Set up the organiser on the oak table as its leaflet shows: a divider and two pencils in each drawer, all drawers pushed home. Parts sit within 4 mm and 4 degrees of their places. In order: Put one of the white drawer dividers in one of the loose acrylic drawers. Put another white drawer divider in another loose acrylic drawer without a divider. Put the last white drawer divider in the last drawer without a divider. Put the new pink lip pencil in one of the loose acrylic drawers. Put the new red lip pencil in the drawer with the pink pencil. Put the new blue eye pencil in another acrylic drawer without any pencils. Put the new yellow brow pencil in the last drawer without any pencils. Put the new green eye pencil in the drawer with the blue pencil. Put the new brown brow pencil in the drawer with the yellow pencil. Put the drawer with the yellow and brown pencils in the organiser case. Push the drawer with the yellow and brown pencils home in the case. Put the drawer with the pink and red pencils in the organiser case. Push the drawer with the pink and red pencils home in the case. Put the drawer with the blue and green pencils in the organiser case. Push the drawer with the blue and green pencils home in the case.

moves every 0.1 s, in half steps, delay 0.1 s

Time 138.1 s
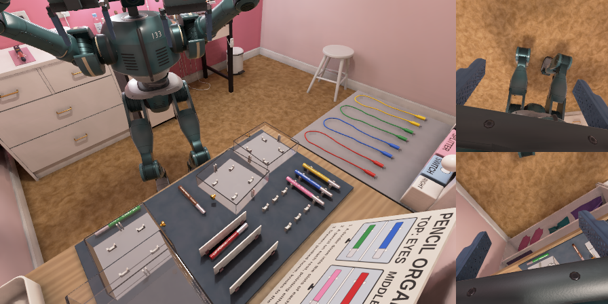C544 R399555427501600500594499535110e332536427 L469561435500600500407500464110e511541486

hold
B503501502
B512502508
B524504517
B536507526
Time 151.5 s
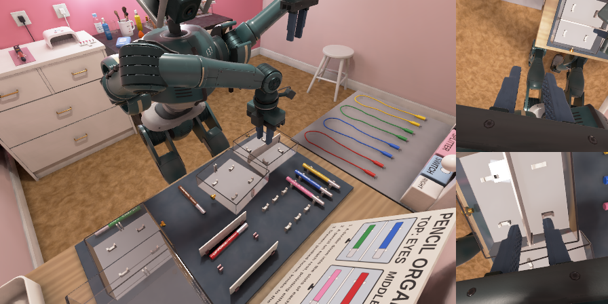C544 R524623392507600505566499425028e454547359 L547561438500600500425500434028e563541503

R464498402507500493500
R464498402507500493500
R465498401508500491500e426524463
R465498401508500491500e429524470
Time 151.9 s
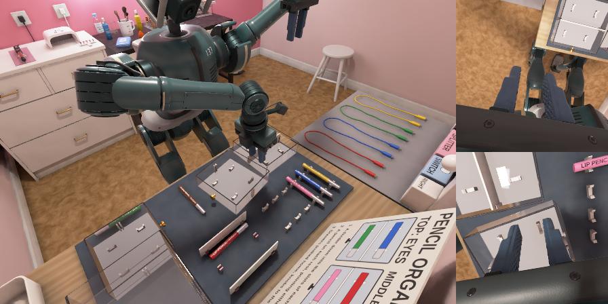C544 R517622371514598510566499425028e438552347 L547561438500600500425500434028e563541503

R464498402508500491500e436528474
R465498401507500493500e441530477
R465498401507500493500e450530483
R467496406507500493500e458526488
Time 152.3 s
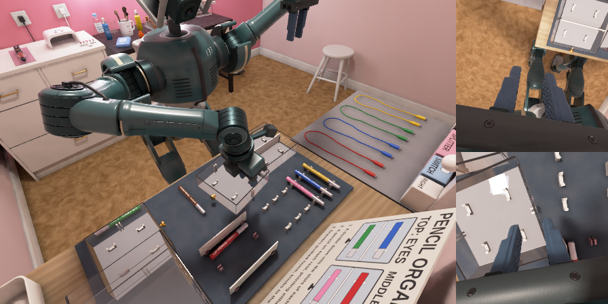C544 R509622349521596516566499425028e423558341 L547561438500600500425500434028e563541503

R470496415507500493500
R476498433504500493500
R484500454503500495500
R492500476
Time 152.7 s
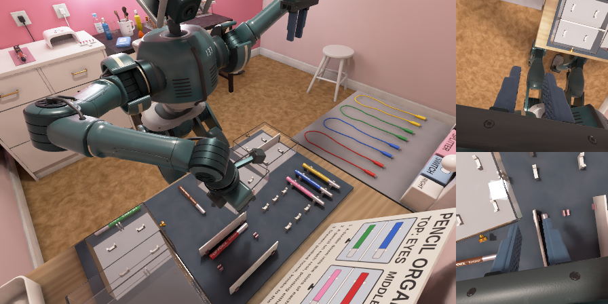C544 R502621331526594521566499425028e416563339 L547561438500600500425500434028e563541503

R498500492
hold
hold
R488512493
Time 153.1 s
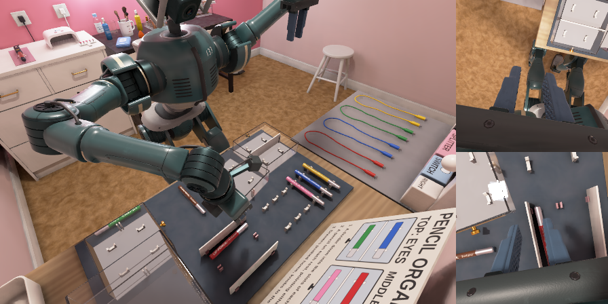C544 R501621328527594522566499425028e415564339 L547561438500600500425500434028e563541503

R475528484
R463548477
R463560477
R473560486
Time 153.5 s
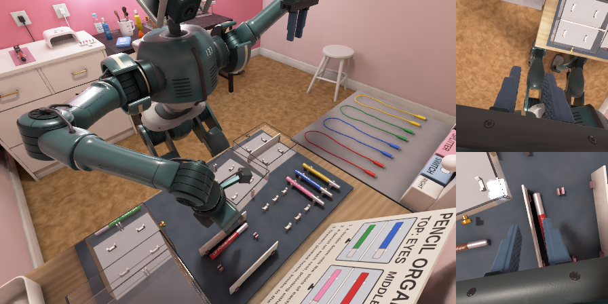C544 R496628324527594522566498425028e412567338 L547561438500600500425500434028e563541503

R492550495
R500538500
R500528500
R500514500
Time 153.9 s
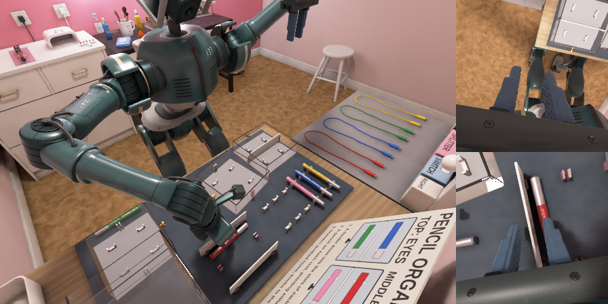C544 R493638323527594522566498425028e410572337 L547561438500600500425500434028e563541503

hold
hold
R500500500
R500500500500502500472
Re502492501
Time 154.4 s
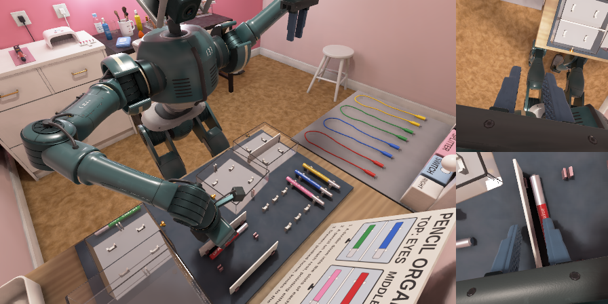C544 R493640323527594522566498425028e410573337 L547561438500600500425500434028e563541503

R500500500500500500500
hold
hold
hold
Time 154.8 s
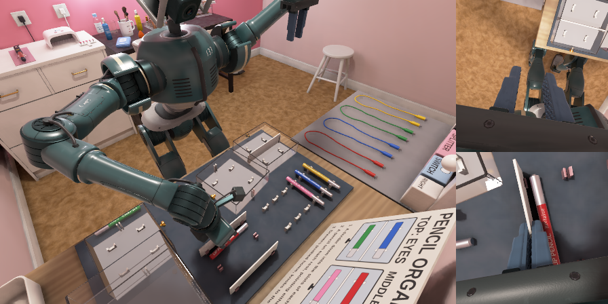C544 R493640323527594522566498425002e410572337 L547561438500600500425500434028e563541503

R500496500
R500482500
R500464500500502500500
R501448498500514500500
R499436497500528500500
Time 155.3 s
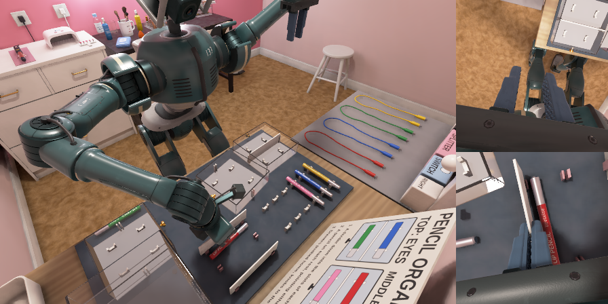C544 R493636323527594522566499425002e410571337 L547561438500600500425500434028e563541503

R486428500499546497500
R467432503499560497500
R435456506499566497500e406478526
R409482509501568498500e387496533
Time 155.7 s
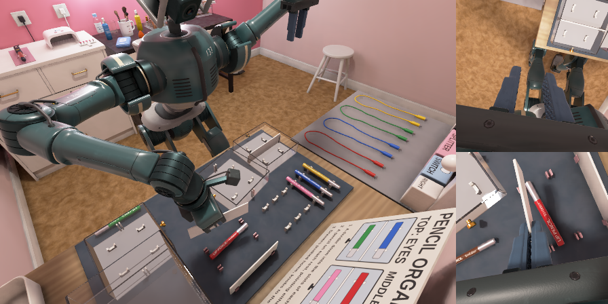C544 R490621323534593511539497408002e400564340 L547561438500600500425500434028e563541503

R395498510502570497500e381524539
R392502503502570497500e386552542
R390504488501570498500
R388502475501570498500
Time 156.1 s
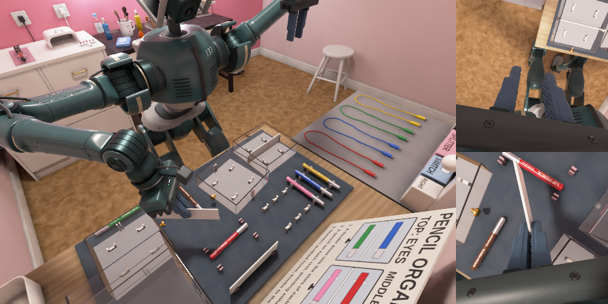C544 R469619324538592493488498401002e376569348 L547561438500600500425500434028e563541503

R392502466501566498500
R401502459500562500500
R416504461500554500500
R432502469500542500500
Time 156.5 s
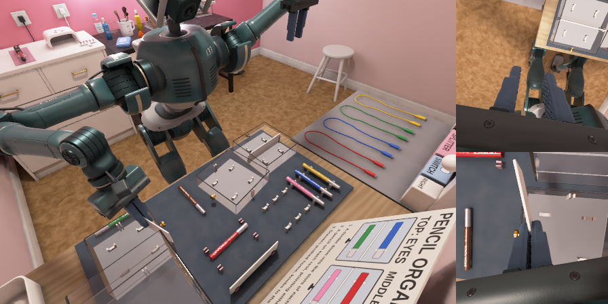C544 R446620318533592477443499418002e360582358 L547561438500600500425500434028e563541503

R453502478500528500500
R472502488500518500500
R487500494
hold
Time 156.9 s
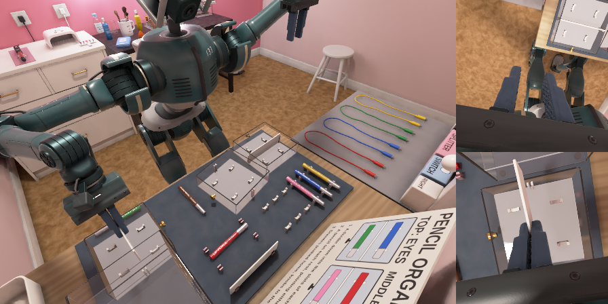C544 R435620313527591470425500433002e355587363 L547561438500600500425500434028e563541503

hold
hold
R501516498
R504528498
